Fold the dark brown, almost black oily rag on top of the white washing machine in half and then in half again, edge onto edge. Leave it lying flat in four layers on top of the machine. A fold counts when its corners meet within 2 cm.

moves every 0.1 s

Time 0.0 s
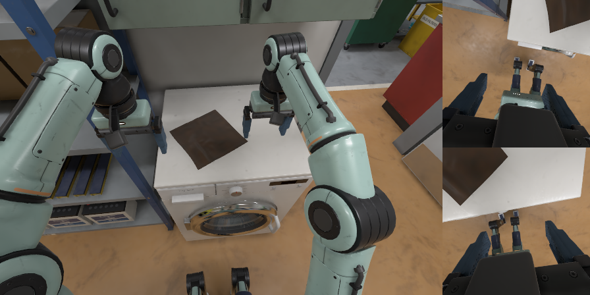C552 R529608345500600500599500510094e545573276 L452596321500600500599500510094e438567254

hold
R500498500 L500498500
R500492500e502492501 L500492500e500492500
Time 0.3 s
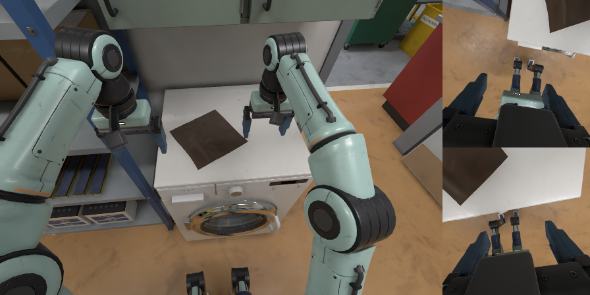C552 R529608345500600500599500510094e545573276 L452596321500600500599500510094e438567254

R500483501e503483501 L500483501e499483500
R500473501e504473501 L500474501e499474500
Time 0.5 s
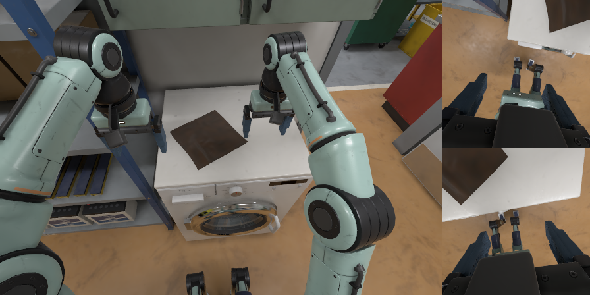C552 R529607345500600500599500510094e545573276 L452595321500600500599500510094e438567254

R500465502e503468502 L500466502e499469502
R500462502e503465502 L500462501e499466502
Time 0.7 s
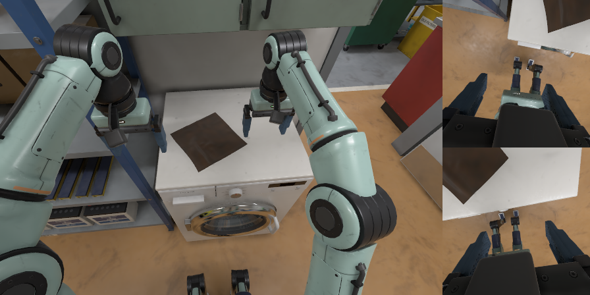C552 R529607346500600500599500510094e546573277 L452595321500600500599500510094e438567254

R500462501e504463502 L500462501e498464502
R500465501501500500500e506460500 L500465501501500500500e497463500
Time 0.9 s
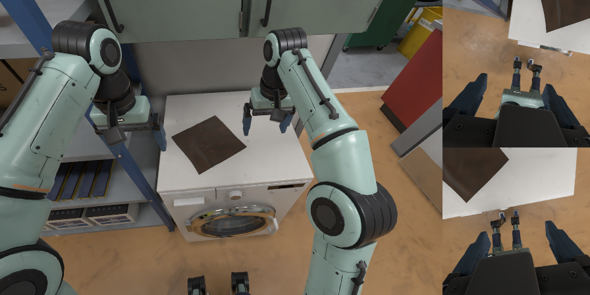C552 R529606346500600500599500510094e546572277 L452594321500600500599500510094e438567255

R500468502e507460499 L500468502e496463498
R499469502e508459499 L500469502e495463498
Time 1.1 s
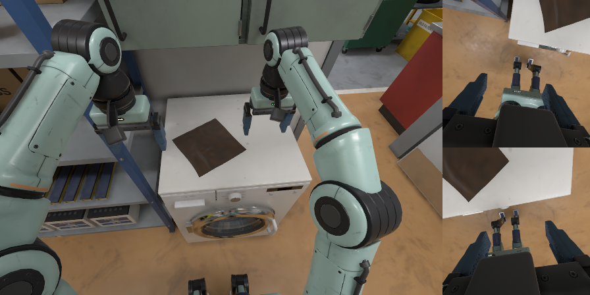C552 R529606346500600501599500510094e547571277 L452594322500600501599500510094e438566255

R500470501e508458499 L500470501e494462498
R500471501e510457499 L500471501e493461498
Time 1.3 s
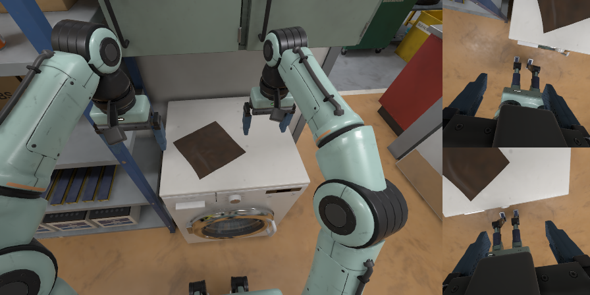C552 R529606346500600501599500510094e548570277 L452594322500600501599500510094e437565255

R500474500e511456498 L500474500e492461496
R500480499e513457497 L500480499499500500500e491462495
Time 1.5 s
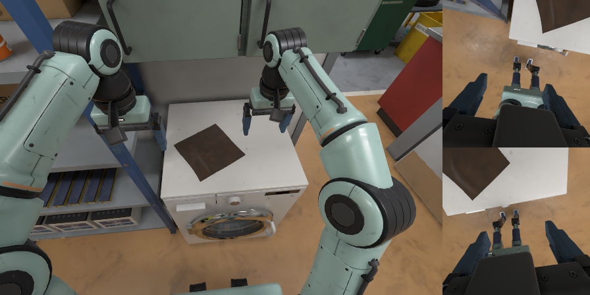C552 R529606346500600501599500510094e550568277 L452595322500600501599500510094e436564254

R501489497499500500500e511468497 L500488497e492472495
Re508482498 L500496498
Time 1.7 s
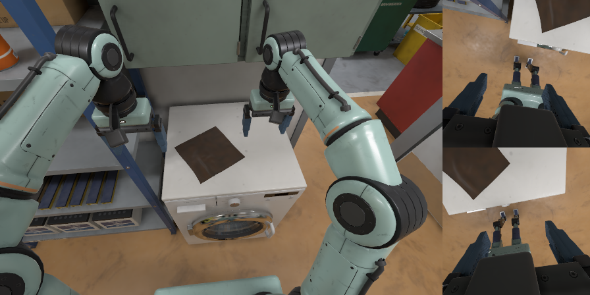C552 R529608346500600501599500510094e552566276 L452596322500600501599500510094e434563253

L500500498
hold
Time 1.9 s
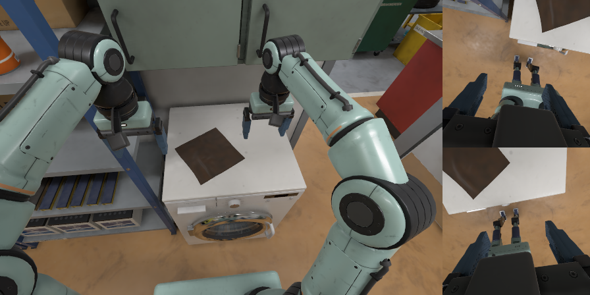C553 R529610345500600500599500510094e553566275 L452598321500600500599500510094e434563252

hold
hold
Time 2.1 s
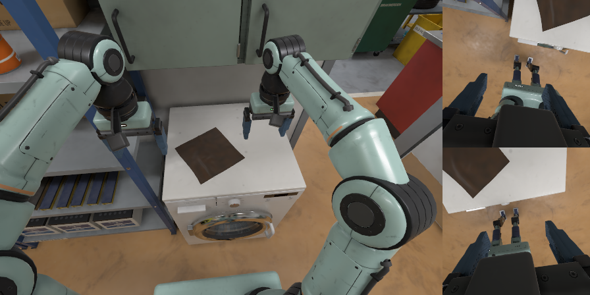C552 R529609346500600500599500510094e553566277 L452597321500600500599500510094e434563253

hold
R497512508500490500492 L507513508500505500492
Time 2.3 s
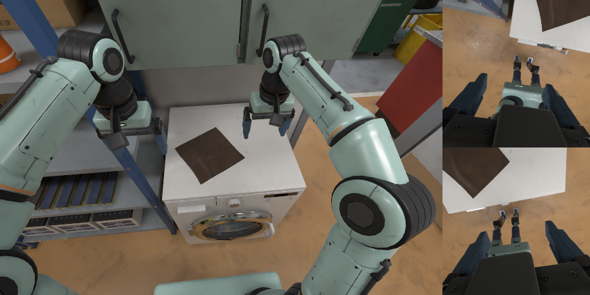C552 R529609346500600500599500510094e553566276 L452597321500600500599500510094e434563253

R496523513500479500483 L515526512500511500483
R494536519500467499500 L523540518500517501500
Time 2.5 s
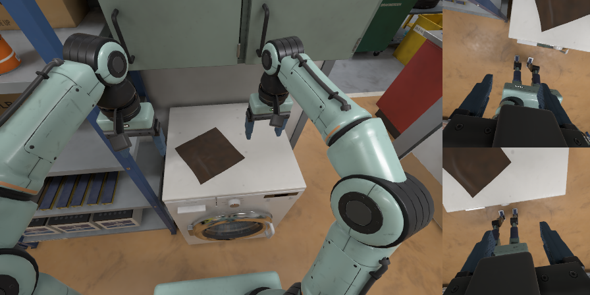C552 R529611347500600500599500517077e553566277 L454600322500600500600500507077e434563254

R493543525500460499490 L528548523500520501490
R492548528501456499500 L530553526500522501500
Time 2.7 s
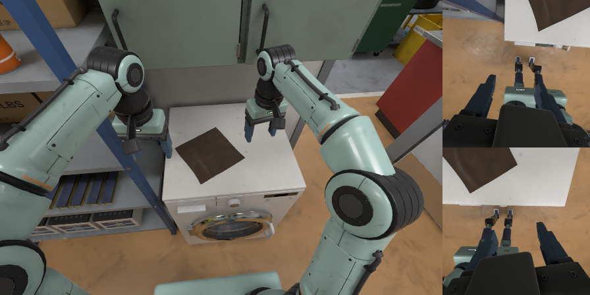C552 R528617350500600500593500536067e552567280 L458607326499600500600501497067e435564256

R492550529501454500490 L531556526501523500490
R491550528501454500500 L532556525501523500500
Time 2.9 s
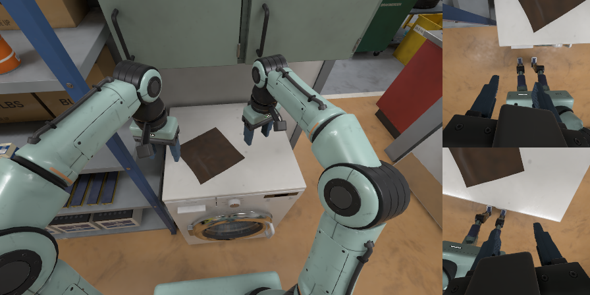C552 R526625354500600501582499557057e551569283 L462615330499600500599501485057e436564260

R492551527501454500490 L532556525501523500490
R491551527501453500500 L531556525501523500500
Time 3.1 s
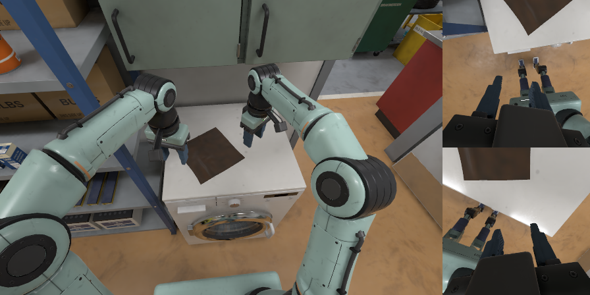C552 R525632359500600501566499575047e550572288 L467624333499600501596501473047e438566264

R492551527501453500491 L530557525501523500491
R492551526501453500500 L528558525501523500500
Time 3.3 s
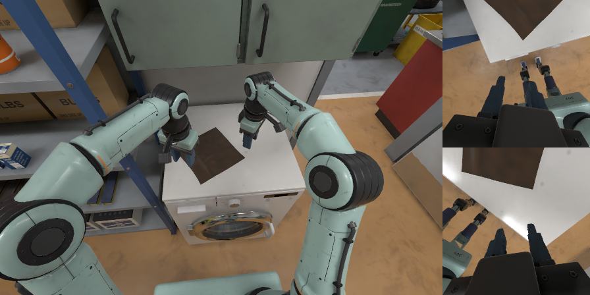C552 R524640363500600501546499589038e549575292 L472632337499600501592501462038e440568269

R492552524501454501492 L527559524501523500492
R492552523501454501500 L524561524501523500500
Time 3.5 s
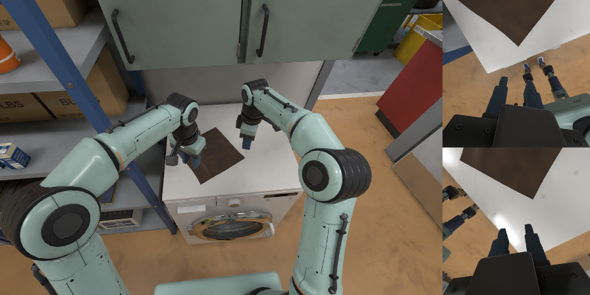C552 R523648367500600502524499597030e548578296 L476641341499600501587502451030e442570275

R492553522501454501500 L522562523501523500500
R492553521501454501500 L518563522501523500500
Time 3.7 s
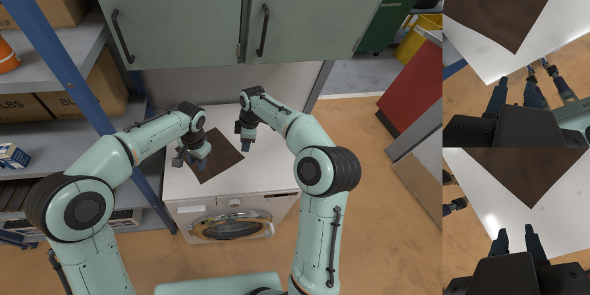C552 R521656370499600502500498600030e548583300 L479650345499600502580502441030e444573280

R492554520501454500500 L515564520501523500500
R492554518501455501500 L511565518501522500500
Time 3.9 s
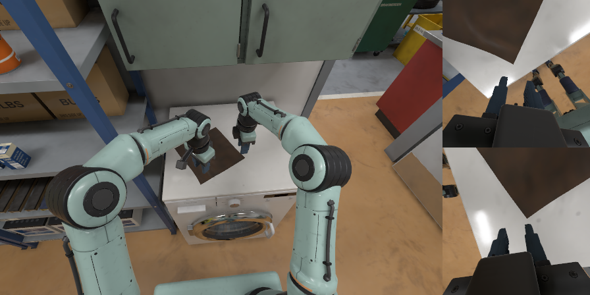C552 R520664373498600502476498597030e548587305 L482660348499600502573502431030e446577286

R492554516501459501500 L507565517501520500500
R493549513501470501500 L504559514501515500500
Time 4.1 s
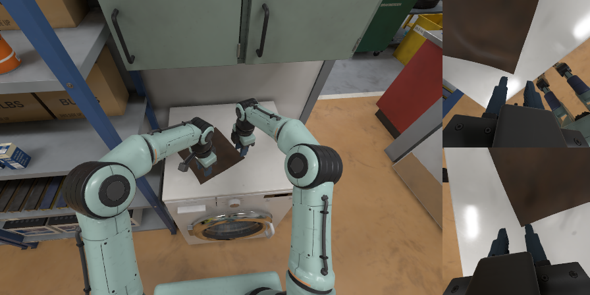C552 R519672376497600501454498589030e548592308 L483670350499600503564502423030e447582291

R494542510 L501551511
R496528506 L499534507
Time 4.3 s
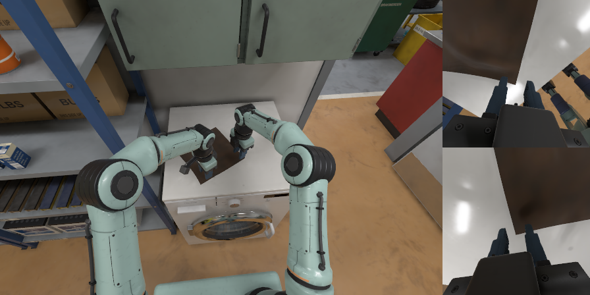C552 R518680377497600501443497582030e547597311 L483679352499600503559503419030e448586294

L499519503
R500506501
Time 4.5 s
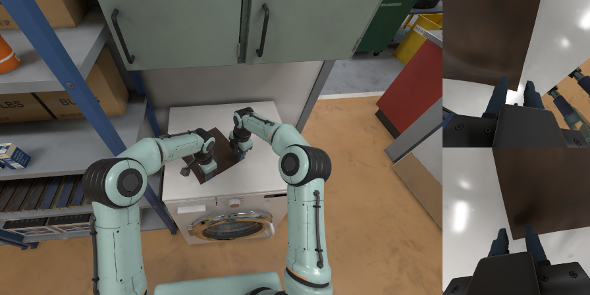C552 R518683378497600501441497581030e547599312 L483683353499600503558503419030e448588296

hold
hold
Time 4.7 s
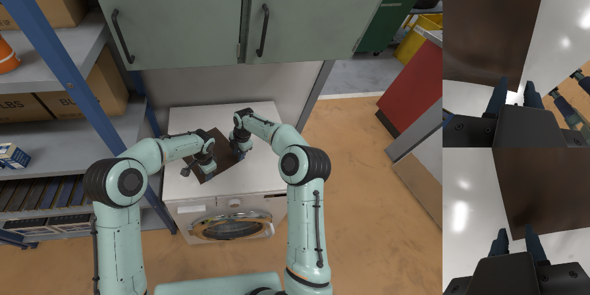C552 R518683378497600502441497581030e547599313 L483683353499600503558503419030e448588296

hold
R500508499 L500508500
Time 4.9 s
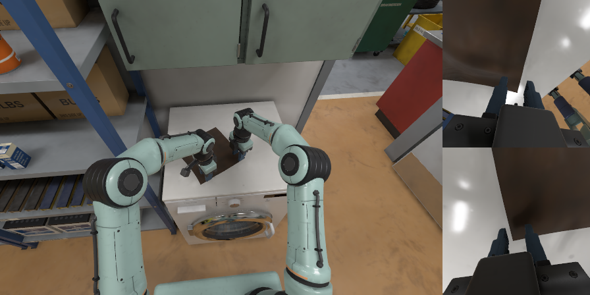C552 R518684378497600502441497581030e547599313 L483684353499600503558503419030e448588296

R501515499 L500515500
R502520498 L500520500
